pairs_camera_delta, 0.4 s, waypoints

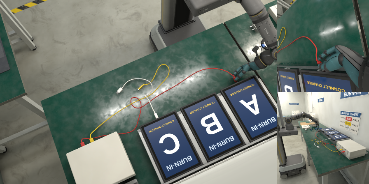R 456 -65 1324, -70 71 2, -8 -10 99, 0, tips 9 32 104, 23 44 104, 1 47 105. Base. Camera 2081, -7 -33 -94

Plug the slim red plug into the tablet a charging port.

position x=-4 y=-6 z=+2 rotation rx=-6.4 ry=+5.3 rz=+2.0 grip=-1 thumb thumb_x=+3 thumb_y=+14 thumb_z=-4 index index_x=-4 index_y=-5 index_z=-2 middle middle_x=+3 middle_y=-10 middle_z=-5
